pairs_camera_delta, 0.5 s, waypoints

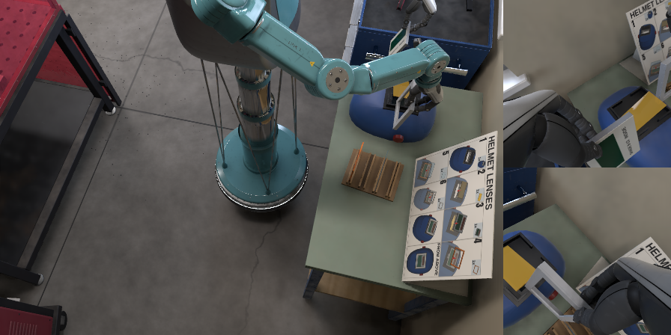R 466 -185 1290, -37 32 87, 91 33 26, 0, tips 15 40 123, 21 52 125, 5 52 125. L 494 -442 1387, -33 57 76, -92 -39 -11, 2, tips 15 -37 124, 20 -54 125, 5 -54 125. Base. Camera 2244, -6 -40 -91

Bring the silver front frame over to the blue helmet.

R: position x=-1 y=+5 z=+0 rotation rx=+0.2 ry=+0.0 rz=-0.1 thumb thumb_x=+4 thumb_y=+34 thumb_z=-19 index index_x=-3 index_y=-24 index_z=-13 middle middle_x=+0 middle_y=-10 middle_z=-5 | L: position x=+0 y=+0 z=+0 grip=-2 thumb thumb_x=+6 thumb_y=-38 thumb_z=-21 index index_x=-1 index_y=+24 index_z=-13 middle middle_x=+0 middle_y=+13 middle_z=-7 | base forward=+0 left=+0 turn_left=+0.0
